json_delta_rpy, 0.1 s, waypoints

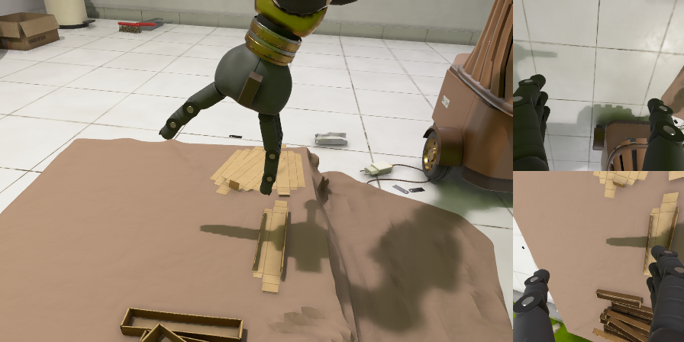R 476 -676 141, 1 -37 -93, 0 93 -37, 126, tips 0 -75 145, 23 74 147, 0 74 147, -23 74 147. L 459 237 259, 0 0 -100, 0 -100 0, 126, tips 0 76 145, 23 -74 147, 0 -74 147, -23 -74 147. Camera 886 -578 375, -84 -10 -53, -14 99 4

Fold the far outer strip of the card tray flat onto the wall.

{"right": {"position": {"x": 0.8, "y": 1.0, "z": -32.2}, "thumb": {"thumb_x": 0.0, "thumb_y": 0.1, "thumb_z": 0.0}, "index": {"index_x": 0.0, "index_y": -0.1, "index_z": 0.1}, "middle": {"middle_x": 0.0, "middle_y": -0.1, "middle_z": 0.1}, "ring": {"ring_x": 0.0, "ring_y": -0.1, "ring_z": 0.1}}, "left": {"position": {"x": -0.5, "y": -0.2, "z": -32.2}}}
